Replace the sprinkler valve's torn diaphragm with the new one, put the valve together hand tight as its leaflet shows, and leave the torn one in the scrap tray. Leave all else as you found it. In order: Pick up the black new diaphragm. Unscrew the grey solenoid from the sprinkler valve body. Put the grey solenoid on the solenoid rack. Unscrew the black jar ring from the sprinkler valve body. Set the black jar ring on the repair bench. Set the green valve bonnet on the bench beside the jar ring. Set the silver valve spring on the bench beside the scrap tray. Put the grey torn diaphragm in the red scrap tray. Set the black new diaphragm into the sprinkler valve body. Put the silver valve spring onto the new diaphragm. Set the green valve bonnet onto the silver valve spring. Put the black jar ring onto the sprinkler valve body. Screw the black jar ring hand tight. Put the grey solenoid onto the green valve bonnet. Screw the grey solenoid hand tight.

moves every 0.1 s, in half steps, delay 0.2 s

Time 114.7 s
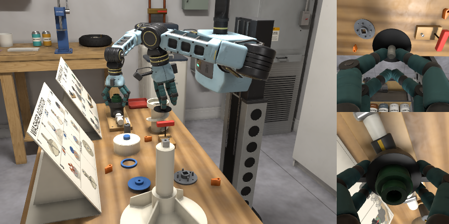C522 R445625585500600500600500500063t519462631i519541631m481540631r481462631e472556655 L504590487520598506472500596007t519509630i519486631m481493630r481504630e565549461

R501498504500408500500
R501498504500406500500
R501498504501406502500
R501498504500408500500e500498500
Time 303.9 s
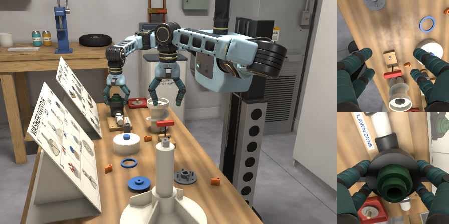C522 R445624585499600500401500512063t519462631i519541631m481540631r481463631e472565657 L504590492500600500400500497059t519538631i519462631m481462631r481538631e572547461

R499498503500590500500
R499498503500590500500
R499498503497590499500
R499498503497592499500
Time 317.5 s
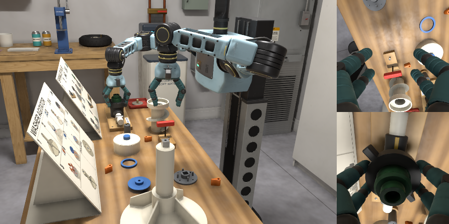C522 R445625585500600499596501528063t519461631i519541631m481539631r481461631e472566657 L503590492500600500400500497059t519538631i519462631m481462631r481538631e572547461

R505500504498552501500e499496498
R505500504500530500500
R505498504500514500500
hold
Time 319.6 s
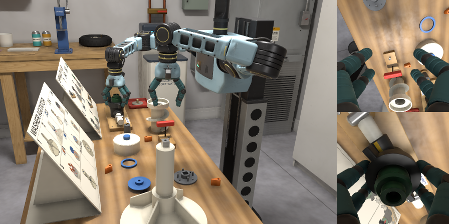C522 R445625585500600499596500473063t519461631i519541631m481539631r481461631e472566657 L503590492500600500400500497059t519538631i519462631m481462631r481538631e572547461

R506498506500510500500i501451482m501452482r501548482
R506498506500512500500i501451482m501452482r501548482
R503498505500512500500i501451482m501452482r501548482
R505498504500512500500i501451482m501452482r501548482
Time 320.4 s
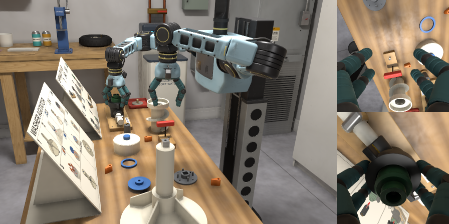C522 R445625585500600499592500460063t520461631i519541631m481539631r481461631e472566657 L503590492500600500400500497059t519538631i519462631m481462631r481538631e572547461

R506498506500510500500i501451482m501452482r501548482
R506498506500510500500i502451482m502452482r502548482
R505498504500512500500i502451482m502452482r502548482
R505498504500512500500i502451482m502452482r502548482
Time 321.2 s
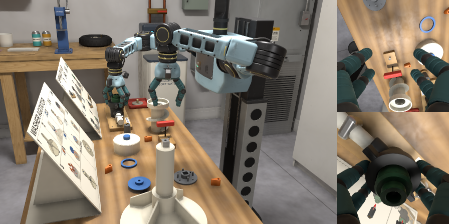C522 R445625585500600499586500449063t520461631i519541631m481539631r481461631e472566657 L503590492500600500400500497059t519538631i519462631m481462631r481538631e572547461

R505498504500512500500i502451482m502452482r502548482
R505498504500512500500i502451482m502452482r502548482
R505498504498512501500i502451482m502452482r502548482
R505498504498512501500i502451482m502452482r502548482
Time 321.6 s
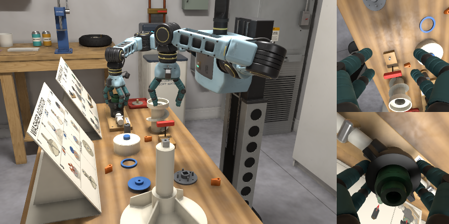C522 R445625585500600499582500443063t520461631i519541631m481539631r481461631e472566657 L503590492500600500400500497059t519538631i519462631m481462631r481538631e572547461

R505498504500512500500i502451482m502452482r502548482
R505498504500512500500i502451482m502452482r502548482
R505500504500512500500i502451482m502452482r502548482
R505500504500512500500i502451482m502452482r502548482
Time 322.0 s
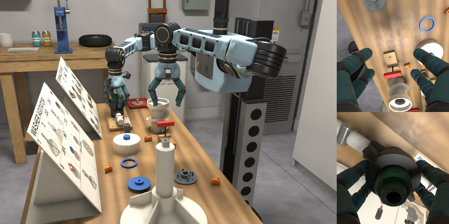C522 R445625585499600499577500436063t519461631i519541631m481539631r481461631e472566657 L503590492500600500400500497059t519538631i519462631m481462631r481538631e572547461

R505500504500512500500i502451482m502452482r502548482
Ri502451482m502452482r502548482
Ri502451482m502452482r502548482
Ri502451482m502452482r502548482
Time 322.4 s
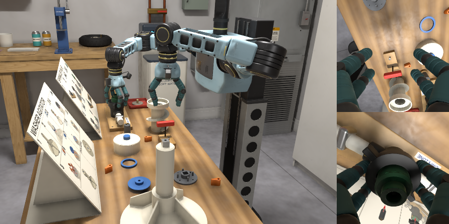C522 R445625585499600499573500431063t519461631i519541631m481539631r481461631e472566657 L503590492500600500400500497059t519538631i519462631m481462631r481538631e572547461

Ri502451482m502452482r502548482
Ri502451482m502452482r502548482
Ri502451482m502452482r502548482
Ri502451482m502452482r502548482
Ri502451482m502452482r502548482
Ri502451482m502452482r502548482
Ri502451482m502452482r502548482
R505498504500502500500i502451482m502452482r502548482
R505498504500504500500i502451482m502452482r502548482
R505498504500506500500i502451482m502452482r502548482
R505498504500508500500i502451482m502452482r502548482
R505498504500508500500i502451482m502452482r502548482
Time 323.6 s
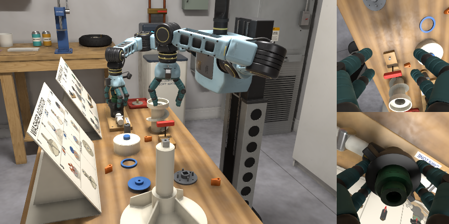C522 R445625585499600499572500430063t519461631i519541631m481539631r481461631e472566657 L503590492500600500400500497059t519538631i519462631m481462631r481538631e572547461

R505498504500510500500i502451482m502452482r502548482
R505498504500510500500i502451482m502452482r502548482
Ri502451482m502452482r502548482
R505498504500508500500i502451482m502452482r502548482
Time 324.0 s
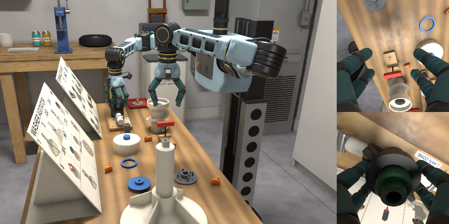C522 R445625585499600499569500427063t519461631i519541631m481539631r481461631e472566657 L503590492500600500400500497059t519538631i519462631m481462631r481538631e572547461

R505498504500508500500i502451482m502452482r502548482
R505498504500510500500i502451482m502452482r502548482
R505498504500510500500i502451482m502452481r502548481
Ri503451482m502452481r503548481
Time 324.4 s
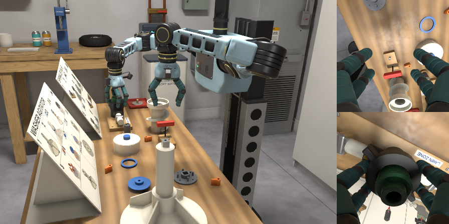C522 R445625585499600500566500425063t519461631i519541631m481539631r481461631e472566657 L503590492500600500400500497059t519538631i519462631m481462631r481538631e572547461

R505498504498506501500i503451482m503452481r503548481
R505498504498506501500i503451482m503452482r503548482
R505498504500506500500i503451482m503452482r503548482
R505498504500506500500i503451482m503452481r503548481
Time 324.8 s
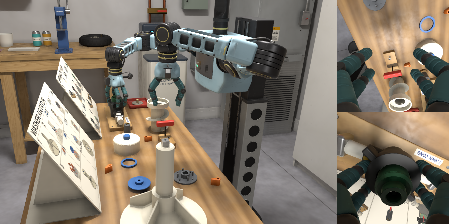C522 R445625585499600499564500423063t519461631i519541631m481539631r481461631e472566657 L503590492500600500400500497059t519538631i519462631m481462631r481538631e572547461

Ri503451482m503452481r503548481
R505498504500506500500i503451482m503452481r503548481
Ri503451482m503452481r503548481
R505498504500506500500i503451482m503452482r503548482
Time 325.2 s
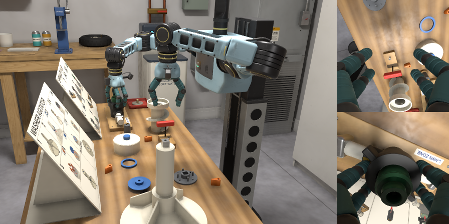C522 R445625585499600499562500422063t519461631i519541631m481539631r481461631e472566657 L503590492500600500400500497059t519538631i519462631m481462631r481538631e572547461

Ri503451482m503452482r503548482
Ri503451482m503452481r503548481
R502498503500500500500i503451482m503452481r503548481
Ri503451482m503452482r503548482
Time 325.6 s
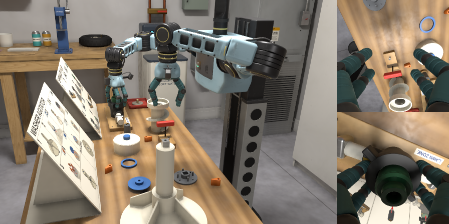C522 R445625585499600499561500421063t519461631i519541631m481539631r481461631e472566657 L503590492500600500400500497059t519538631i519462631m481462631r481538631e572547461

Ri503451482m503452482r503548482
Ri503451481m503452481r503548481
Ri503451481m503452481r503548481
Rt499529494i502455485m502456485r502544485
Rt499513499i501478497m501479497r501521497
Rt500499500i500501500m500501500r500499500
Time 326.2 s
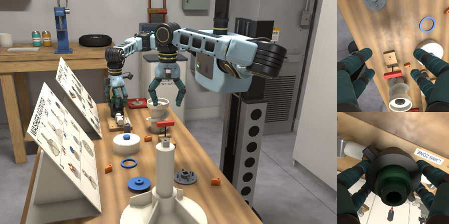C522 R445625585499600500562500422064t519461631i519541631m481540631r481461631e472566657 L504590492500600500400500497059t519538631i519462631m481462631r481538631e572547461

Rt500498500i500503500m500502500r500497500
Rt500496500i500504500m500504500r500496500
Rt500488500i500511500m500510500r500489500
Ri500511500m500511500r500489500
Rt500493500i500505500m500507500r500493500
Ri500501500r500496500
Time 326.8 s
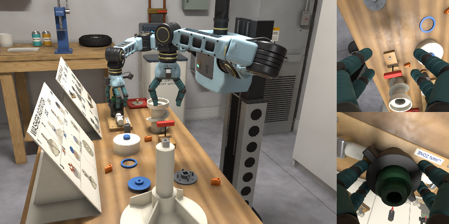C522 R445625585499600500562500421075t519455631i519546631m481545631r481456631e472566657 L504590492500600500400500497059t519538631i519462631m481462631r481538631e572547461

R501494502t499499500i500501500m500501500
R500486500i500501500m500501500
R500470500
R500454500
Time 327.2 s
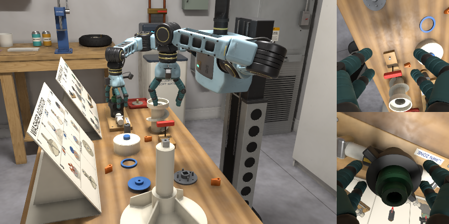C522 R445625585499600500561500421088t519448631i519552631m481552631r481448631e472566657 L504590492500600500400500497059t519538631i519462631m481462631r481538631e572547461

R503440501
R504434502
R505448504
R502468503
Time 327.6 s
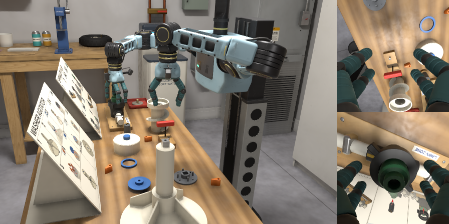C522 R445617585499600499561500421089t518447631i519553631m481553631r481448632e472562657 L504590492500600500400500497059t519538631i519462631m481462631r481538631e572547461

hold
hold
hold
R503498501500496500500
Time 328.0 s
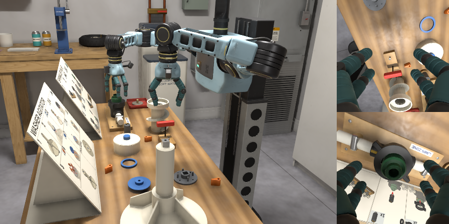C522 R445612585499600499561500421089t518447631i519553631m481553631r481448632e472561657 L504590492500600500400500497059t519538631i519462631m481462631r481538631e572547461

R503494498500492500500
R504490492500484500500
R507486488500478500500
R508482483500468500500
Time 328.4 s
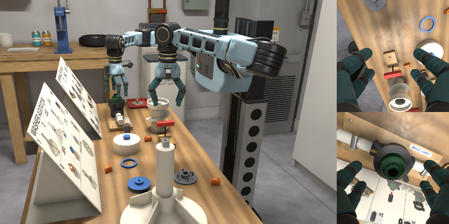C522 R445611584499600500565500424089t518447631i519553631m481553631r481448632e472561656 L504590492500600500400500497059t519538631i519462631m481462631r481538631e572547461

R508478480500462500500
R511480476498456501500
R513486472498452501500t500501500i500499500
R516492470500452500500
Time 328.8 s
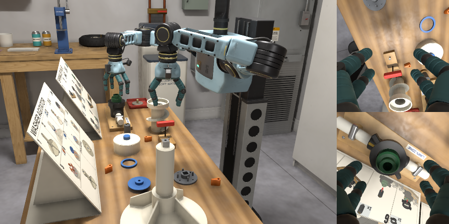C522 R447608581500600499579500439089t518447631i519553631m481553631r481448632e472559653 L504590492500600500400500497059t519538631i519462631m481462631r481538631e572547461

R517496467500452500500i500500499
R517500467500452500500t500506501i500492501m500492501r500507501
R517502467500452500500t500503500i500497500m500496500r500503500
R517502467500452500500t500509501i500487501m500488501r500512501
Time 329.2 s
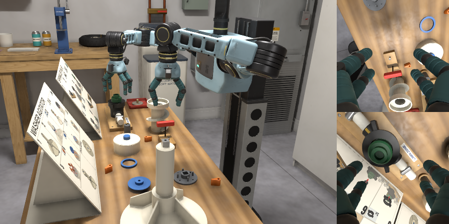C522 R449607576500600499592500460088t518448631i519552631m481552631r481448632e471559650 L504590492500600500400500497059t519538631i519462631m481462631r481538631e572547461

R518500469498452501500t500501500i500499500m500499499r500501499
R518498469498452501500t500505500i500493500m500494500r500505500
R517498472498452501500t500499499i500502499m500502499r500497499
R516498470500452500500t500503500i500495500m500496500r500504500
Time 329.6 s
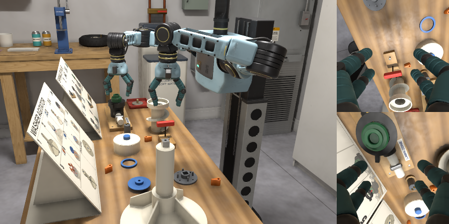C522 R451607570500600499600500492073t518455632i519544632m481545632r481455632e471559644 L504590492500600500400500497059t519538631i519462631m481462631r481538631e572547461

R516500473500452500500t501500500i500501500m500501500r500499500
R517500472500452500500t500504500i500495500m500495500r500505500
R517500474498452501500t500500499i500501500m500501500r500499500
R518502473498454501500t500505500i500493500m500493500r500506500
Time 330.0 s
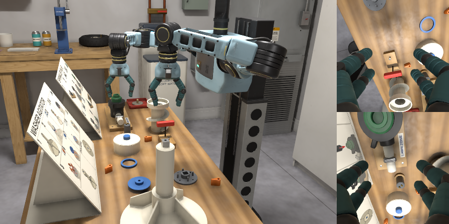C522 R454607564500600500598500520069t519457631i519542632m481543632r481456632e471559639 L504590492500600500400500497059t519538631i519462631m481462631r481538631e572547461

R517502474500454500500t500501500i500500499m500499499r500502499
R518502473500452500500t500506500i500493499m500493499r500507499
R518502476500452500500t500501500i500500499m500499500r500502500
R518502476498452501500r500501500
